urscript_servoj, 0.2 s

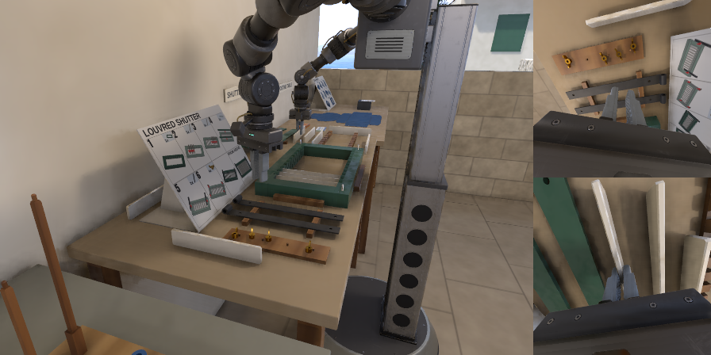R joints 64 54 -104 72 -52 -4 17, 465 -505 32, 0 0 -100, -100 -3 0, 7. L joints 89 79 -123 124 -61 -19 16, 300 474 158, 0 0 -100, 91 -41 0, 15. Torso joints 943. Base. Camera 16 1167 446, 33 -87 -37, -93 -36 0
servoj([1.1181, 0.9449, -1.8231, 1.2607, -0.9009, -0.0700, 0.2977]) # right
rq_move(239) # right
servoj([1.5458, 1.3799, -2.1501, 2.1621, -1.0570, -0.3278, 0.2792]) # left
rq_move(221) # left
set_torso([0.943])
set_base([0.000, 0.000, 0.0000])

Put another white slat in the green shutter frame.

servoj([1.2081, 0.9992, -1.8592, 1.4041, -0.9432, -0.1027, 0.3431]) # right
rq_move(255) # right
servoj([1.5467, 1.3831, -2.1497, 2.1629, -1.0573, -0.3270, 0.2770]) # left
set_base([0.000, 0.000, -0.0003])
